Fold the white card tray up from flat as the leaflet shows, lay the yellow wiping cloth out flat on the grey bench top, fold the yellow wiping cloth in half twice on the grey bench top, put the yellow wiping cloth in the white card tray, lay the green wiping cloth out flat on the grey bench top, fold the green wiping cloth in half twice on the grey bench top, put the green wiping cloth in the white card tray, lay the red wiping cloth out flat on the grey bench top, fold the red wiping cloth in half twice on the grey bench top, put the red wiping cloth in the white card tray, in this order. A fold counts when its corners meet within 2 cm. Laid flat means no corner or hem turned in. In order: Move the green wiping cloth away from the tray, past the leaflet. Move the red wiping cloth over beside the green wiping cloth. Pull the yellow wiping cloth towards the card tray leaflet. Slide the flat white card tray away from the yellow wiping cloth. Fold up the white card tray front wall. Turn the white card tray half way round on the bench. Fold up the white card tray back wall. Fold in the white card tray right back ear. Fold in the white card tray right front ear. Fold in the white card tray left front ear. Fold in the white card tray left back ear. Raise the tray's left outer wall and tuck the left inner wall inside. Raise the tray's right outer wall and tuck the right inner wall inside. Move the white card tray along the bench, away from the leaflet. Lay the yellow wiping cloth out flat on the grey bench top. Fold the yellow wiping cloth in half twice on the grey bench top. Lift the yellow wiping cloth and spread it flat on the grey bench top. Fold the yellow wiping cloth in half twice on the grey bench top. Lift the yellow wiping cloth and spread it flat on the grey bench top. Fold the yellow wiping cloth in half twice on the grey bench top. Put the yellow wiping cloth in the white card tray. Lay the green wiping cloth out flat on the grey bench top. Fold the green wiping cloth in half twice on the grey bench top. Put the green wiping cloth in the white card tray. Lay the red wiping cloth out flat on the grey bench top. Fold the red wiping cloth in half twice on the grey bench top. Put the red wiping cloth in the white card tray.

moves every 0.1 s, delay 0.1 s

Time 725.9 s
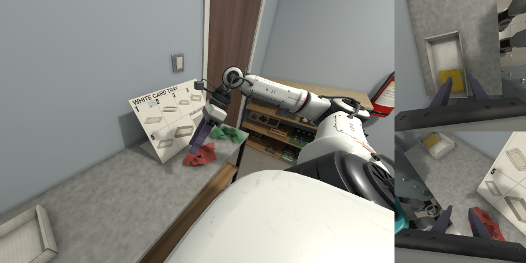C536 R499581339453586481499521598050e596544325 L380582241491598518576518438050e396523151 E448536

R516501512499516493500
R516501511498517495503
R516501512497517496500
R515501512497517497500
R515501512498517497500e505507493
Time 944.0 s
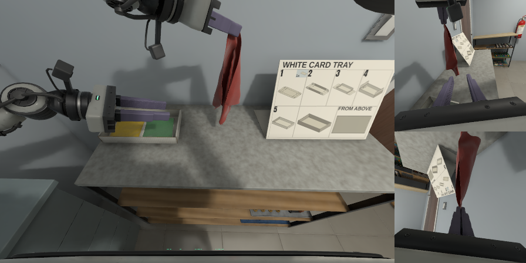C549 R524519351577535553446494584002e539489281 L481561327589532533534501406040e368538247 E500549

hold
hold
hold
hold
hold
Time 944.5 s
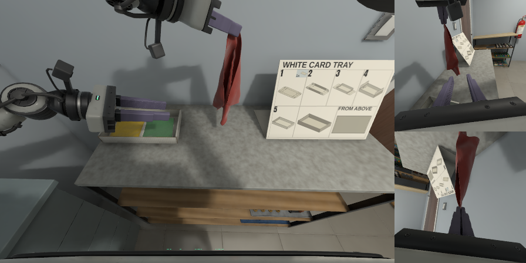C549 R524519351577536553446493584002e539489281 L481561327589532533534501406040e369538246 E500549

hold
hold
hold
hold
hold
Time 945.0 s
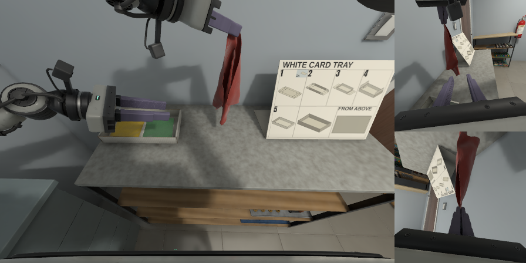C549 R524519351577536553446493584002e539489281 L481561327589532533534501406040e369538246 E500549

hold
hold
L505508497501497503500
L510515495502494506500
Re501500500 L512515495502493508500e502487506
L512514496502493508500
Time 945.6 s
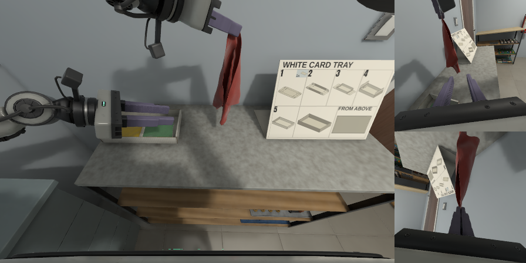C549 R525519351577536553446493584002e539489281 L484565326585537538539505408040e369537247 E500549

L511513497502493507500e505486512
L511513496502494506500
R500500500 L511511497502494507500
L512510499502493508500
L512508501502492508500
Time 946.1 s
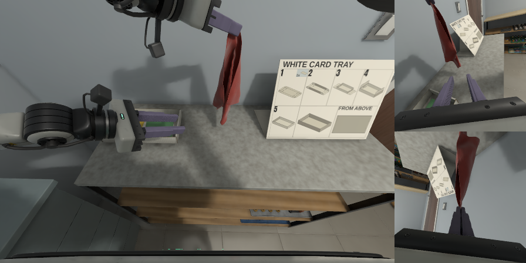C549 R525519351577536553446493584002e539489281 L490571324574546549548514414040e372532254 E500549

L513505502502492507500
L514502502503492507500
L515501503504493507500
L515500504504493506500e526499532
L515500505505493506500
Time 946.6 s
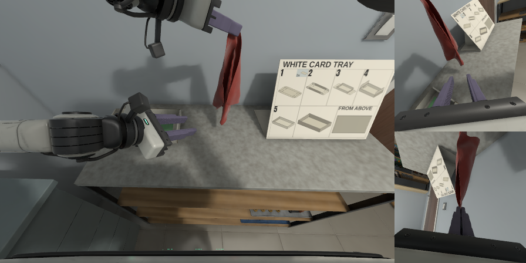C549 R525519351577536553446493584002e539489281 L497573325559552561557526422040e381535270 E500549

L515500505505494506500
L515499507504494506500
L515499509504493506500
L516499510505493506500e541493526
L517499511505493506500e542488523
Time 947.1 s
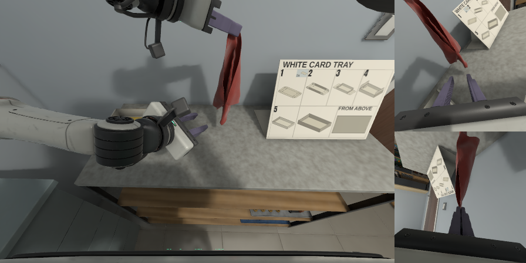C549 R525519351577536553446493584002e539489281 L505573329545552572563539432040e399534286 E500549

L517498512505493506500
L517497512504494507500
L518495513504494507500
L519495515505493506500
L519495515505493506500
